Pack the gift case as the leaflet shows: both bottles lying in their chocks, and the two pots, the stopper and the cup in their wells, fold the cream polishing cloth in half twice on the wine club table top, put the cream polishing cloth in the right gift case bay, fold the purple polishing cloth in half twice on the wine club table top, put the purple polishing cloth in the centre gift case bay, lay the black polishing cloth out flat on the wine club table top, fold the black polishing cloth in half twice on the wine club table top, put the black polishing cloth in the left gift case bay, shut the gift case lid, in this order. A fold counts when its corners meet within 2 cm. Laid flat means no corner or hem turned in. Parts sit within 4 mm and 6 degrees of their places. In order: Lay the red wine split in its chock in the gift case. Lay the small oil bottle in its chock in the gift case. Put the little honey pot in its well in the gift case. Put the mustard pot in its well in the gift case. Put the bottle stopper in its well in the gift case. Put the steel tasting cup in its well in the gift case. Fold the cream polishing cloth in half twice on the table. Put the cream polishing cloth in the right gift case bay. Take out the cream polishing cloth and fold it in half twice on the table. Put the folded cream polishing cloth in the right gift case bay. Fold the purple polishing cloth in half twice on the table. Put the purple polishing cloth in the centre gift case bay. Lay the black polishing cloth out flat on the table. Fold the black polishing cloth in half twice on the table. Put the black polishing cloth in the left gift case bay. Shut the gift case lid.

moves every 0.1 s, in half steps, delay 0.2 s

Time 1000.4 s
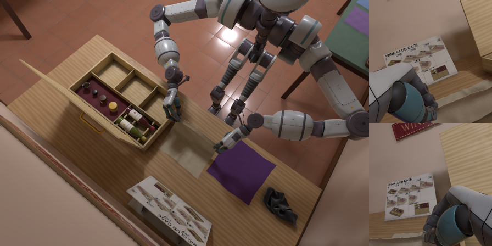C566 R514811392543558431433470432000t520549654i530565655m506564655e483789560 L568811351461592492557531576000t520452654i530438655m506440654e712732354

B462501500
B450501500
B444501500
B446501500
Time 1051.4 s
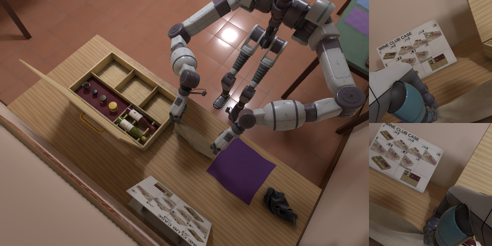C566 R514811390502598481439486422000t521545654i530561654m506560654e513796530 L565810351481598497558514580000t521454655i530437655m505440654e701725380

R519522526490502507500 L520522525489500508500
R520522525490502507500 L519520526490498510500e524528502
R520522525491500509500 L519522526491498509500
R521522526491500509500e508518541 L519522526490498507500
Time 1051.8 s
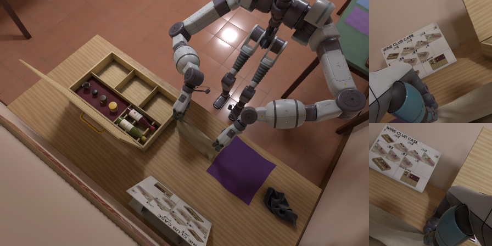C566 R518815395497597475439478424000t521545654i530561654m506560654e515801538 L568815356476597490556522580000t521454654i530437655m505440654e706731381

R519520526489502508500e509516543 L519520526490498507500
R519522526489502508500 L520522528490498507500
R521526526490502507500 L520526528490498507500
R520520525490502507500 L520520528489498508500
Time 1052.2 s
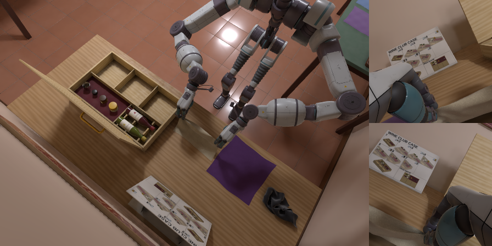C566 R521818400491594468440469427000t521545654i530561654m506560654e516805546 L572818361471594483554531579000t521454654i530437655m505440654e711736382

R521520526489502508500 L520520528489498508500
R521520526489502508500 L520522528489498508500
R520522528489502508500 L517522527489498508500e515530507
R519522526489502508500 L519522526489498508500e513528508
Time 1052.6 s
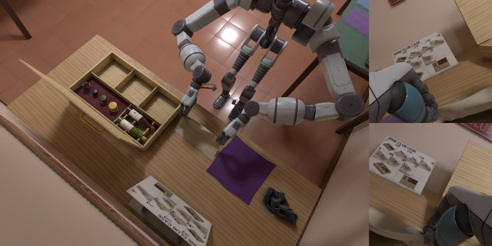C566 R526823405485591461441460430000t521545654i530561654m506560654e520810554 L576823366466591476550540577000t521454654i530437655m505440654e715744383

R519524526490502510500 L520522528489498508500e513530508
R521524526489502508500 L520522528489498508500e514534509
R523526528489502508500 L520524528490498510500e511534509
R521522526487502509500 L521522526488498511500e511532509
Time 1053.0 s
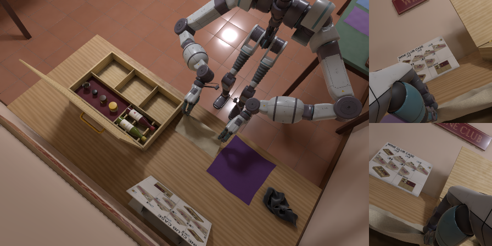C566 R529827410479586454442451434000t521545654i530561654m506560654e524814563 L580826372461586468547548574000t521454654i530437655m505440654e718750385

R521524526488502511500 L521526526487498509500
R521524526489502508500 L520524528487498509500
R519524526489502508500e526516536 L520522528489498508500
R518522524489502508500 L520522528489498508500
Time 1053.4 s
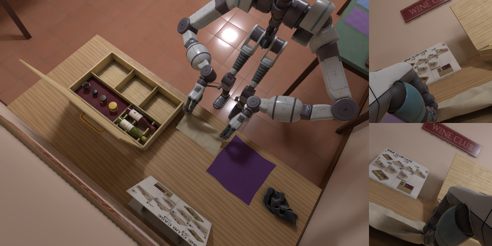C566 R534831416473581447445442439000t521545654i530561654m506560654e530820571 L584831377456581460542557570000t521454654i530437655m505440654e721757387

R514518519491502509500 L517518520492498506500
R512514513494500505500 L512514513494498505500
R506506505497500502500
L501504502
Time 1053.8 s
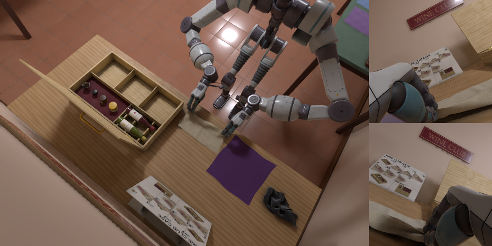C566 R537835420468575442448435445000t521545654i530561654m506560654e535823577 L587835382452575454538565566000t521454654i530437655m505440654e722764389

hold
hold
hold
hold
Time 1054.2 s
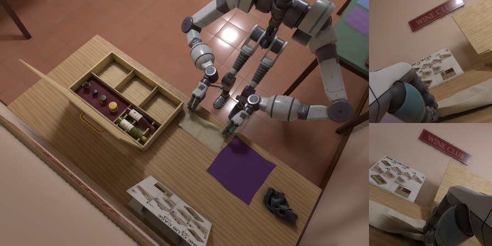C566 R538836421467574441448434446000t521545654i530561654m506560654e536824579 L588835383452574453537566565000t521454654i530437655m505440654e722765389

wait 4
R497490500503500498500 L498490497503502498500
R495478496508498494500 L496480495508502494500e504472492
R493464493513498491500 L494466492513502491500e505458489
R493460490516498488500 L493462493515502487500e505454489
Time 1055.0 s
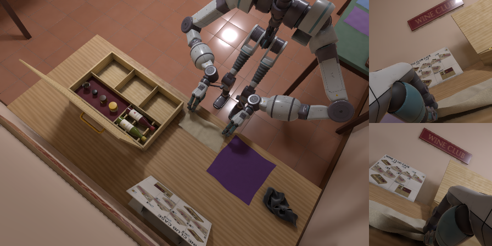C566 R537835421468575442448435445000t521545654i530561654m506560654e536823578 L588834382452575454538565566000t521454654i530437655m505440654e723764389

R493456490516498488500 L491458491515502487500e507452490
R493456490516496488500 L493460490518504487500e506452491
R494456492518496487500 L494460492518504487500e506452491
R494456492518498487500 L497458492516504488500e507452493
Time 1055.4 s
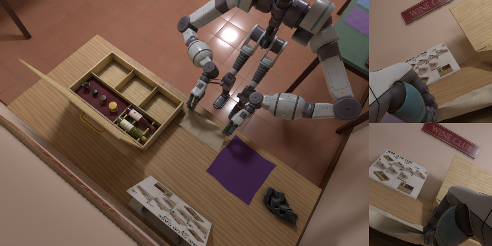C566 R536827419475583450444446438000t521545654i530561654m506560654e529818573 L587827381458583463544554571000t521454654i530437655m505440654e723756387

R496452495518498487500 L498454497516502488500e505450494
R501452502518496487500 L501454502518502487500e506450495
R502450506518496487500 L505450506518504487500e506448495
R504452509518498487500e473470465 L509452509518504487500e509450496
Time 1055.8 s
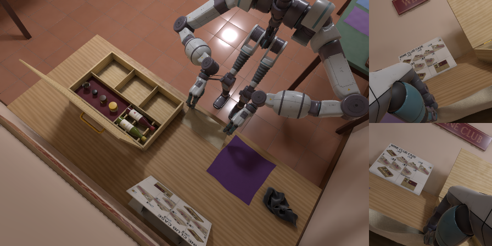C566 R536818419484590460441459431000t521545654i530561654m506560654e522813565 L586819380465590474550542576000t521454654i530437655m505440654e725746385

R507450510516498488500e476470463 L509452509518502487500e509452499
R509444509516498488500 L507446510516502488500e506448501
R511454512518498487500 L509456513517504486500
R509452513518498487500 L509456513515504487500
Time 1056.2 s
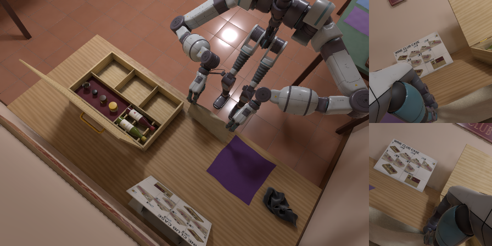C566 R537808421492595470440472425000t521545654i530561654m506560654e516806558 L588809382472595486554528579000t521454654i530437655m505440654e727736385

R511466515515498489500 L511468515515502489500
R512476516511498492500 L511476515511502492500
R514488519510498493500 L513484515510502493500
R514494519506498495500 L516494518
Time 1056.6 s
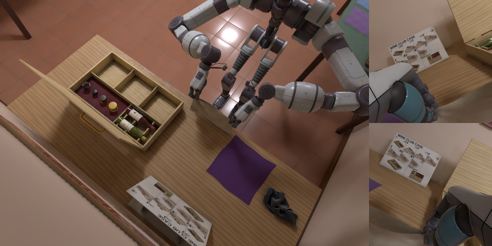C566 R540801424501598481439485422000t521546654i530561654m506560654e513801551 L591802386480598496558515580000t521454654i530437655m505440654e728728385

R513502518506500495500 L515500521505500496500
R513506518506500495500 L514504519505500494500
R509508513505500496500 L511508515505502494500
R507512507505498496500 L507512510506502495500e500494500
